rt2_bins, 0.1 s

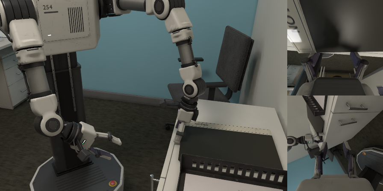R 625 -25 90, 14 79 -60, -10 -59 -80, 47. L 579 281 10, -14 -16 -98, 75 -66 0, 88. Camera 1264 -287 623, -77 46 -45, 51 86 1

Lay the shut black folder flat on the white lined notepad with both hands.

0 128 128 128 128 128 128 130 127 128 130 128 128 128 22
